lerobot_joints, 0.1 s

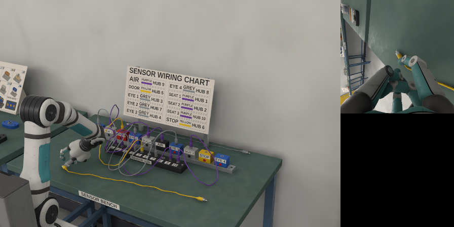R joints -9 8 124 59 57 97, 468 249 56, -1 73 -69, -59 -56 -58, 26, tips 0 23 109, 15 -5 147, -16 -18 82, -10 13 147, -24 -8 147. Torso joints 514. Base. Camera -739 -1058 1034, 78 48 -40, 52 -85 -3
{"j1.pos": -9.2, "j2.pos": 8.4, "j3.pos": 124.2, "j4.pos": 58.9, "j5.pos": 56.9, "j6.pos": 96.7, "grip.pos": 17, "thumb_x.pos": 0.0, "thumb_y.pos": 23.4, "thumb_z.pos": 109.4, "index_x.pos": 15.2, "index_y.pos": -4.7, "index_z.pos": 146.7, "middle_x.pos": -15.6, "middle_y.pos": -18.2, "middle_z.pos": 81.8, "ring_x.pos": -9.6, "ring_y.pos": 13.1, "ring_z.pos": 146.9, "little_x.pos": -23.6, "little_y.pos": -7.7, "little_z.pos": 146.9, "t1.pos": 514.3, "forward.pos": 0.0, "left.pos": 0.0, "turn_left.pos": 0.0}

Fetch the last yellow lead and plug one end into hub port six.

{"j1.pos": -7.3, "j2.pos": 8.9, "j3.pos": 125.4, "j4.pos": 60.7, "j5.pos": 57.6, "j6.pos": 93.4, "grip.pos": 17, "thumb_x.pos": 0.0, "thumb_y.pos": 27.8, "thumb_z.pos": 100.2, "index_x.pos": 15.1, "index_y.pos": -4.7, "index_z.pos": 146.7, "middle_x.pos": -12.6, "middle_y.pos": -16.7, "middle_z.pos": 93.2, "ring_x.pos": -9.5, "ring_y.pos": 13.0, "ring_z.pos": 146.9, "little_x.pos": -23.7, "little_y.pos": -7.6, "little_z.pos": 146.8, "t1.pos": 514.3, "forward.pos": 0.1, "left.pos": 0.0, "turn_left.pos": 0.0}
